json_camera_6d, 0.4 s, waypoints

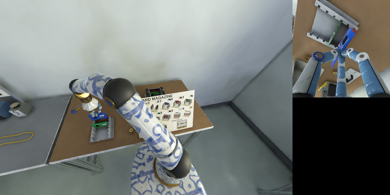R -342 111 690, -1 66 75, -21 -73 65, 0, tips 0 -8 146, 6 4 146, -5 4 146. Base. Camera 1595, 0 -66 -75
{"arm": {"position": [-0.342, 0.111, 0.690], "rotation": [-0.978, 0.152, -0.144, -0.209, -0.735, 0.645], "gripper": 0.000, "thumb": [0.000, -0.008, 0.146], "index": [0.006, 0.004, 0.146], "middle": [-0.005, 0.004, 0.146]}, "base": [0.000, 0.000, 0.000]}

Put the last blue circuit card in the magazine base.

{"arm": {"position": [-0.272, 0.052, 0.688], "rotation": [-0.980, 0.157, -0.126, -0.201, -0.734, 0.648], "gripper": 0.009, "thumb": [0.000, 0.008, 0.137], "index": [-0.013, -0.007, 0.132], "middle": [0.013, -0.008, 0.132]}, "base": [0.000, 0.000, 0.000]}
